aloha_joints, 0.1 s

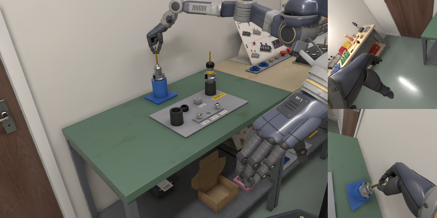R joints 76 98 -88 44 102 -58 -13, 523 -670 259, 4 -1 -100, 94 -35 4, 0, tips 16 36 125, 17 54 126, 6 46 63, -10 43 56, -22 42 51. L joints 45 70 -28 98 46 -115 13, 504 318 328, 0 0 -100, -100 0 0, 96, tips 15 12 123, 21 -106 124, 4 -106 125, -13 -107 122, -28 -104 102. Torso joints 630. Base. Camera 743 647 660, -15 -86 -48, -97 22 -9
[0.777, 1.218, -0.484, 1.714, 0.809, -2.015, 0.235, 1.00, 0.015, 0.012, 0.123, 0.021, -0.106, 0.124, 0.004, -0.106, 0.125, -0.013, -0.107, 0.122, -0.028, -0.104, 0.102, 1.320, 1.704, -1.542, 0.768, 1.786, -1.008, -0.223, 0.00, 0.016, 0.036, 0.125, 0.017, 0.054, 0.126, 0.006, 0.046, 0.063, -0.010, 0.043, 0.056, -0.022, 0.042, 0.051, 0.630, 0.000, 0.000, 0.000]

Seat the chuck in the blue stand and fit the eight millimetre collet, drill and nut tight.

[0.778, 1.218, -0.484, 1.713, 0.809, -2.014, 0.234, 1.00, 0.015, 0.012, 0.123, 0.021, -0.106, 0.124, 0.004, -0.106, 0.125, -0.013, -0.107, 0.122, -0.028, -0.104, 0.102, 1.320, 1.699, -1.542, 0.769, 1.784, -1.003, -0.223, 0.00, 0.018, 0.047, 0.121, 0.018, 0.044, 0.123, 0.006, 0.046, 0.062, -0.010, 0.043, 0.056, -0.022, 0.042, 0.050, 0.630, 0.000, 0.000, 0.000]
